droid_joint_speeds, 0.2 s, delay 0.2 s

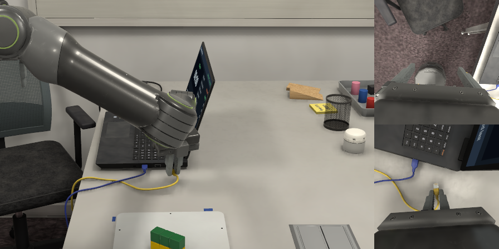R joints -14 61 92 67 -65 -26, 368 -546 36, 22 9 -97, 38 -92 0, 12. L joints 60 -19 56 -4 -113 27, 604 -53 199, 0 0 -100, 0 -100 0, 110. Torso joints 710. Camera -1109 -566 778, 92 -1 -38, -1 -100 0

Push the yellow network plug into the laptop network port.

[0.13, -0.11, -0.07, -0.24, -0.06, 0.57, 1.00, 0.00, 0.00, 0.00, 0.00, 0.00, 0.00, 0.00, 0.000]
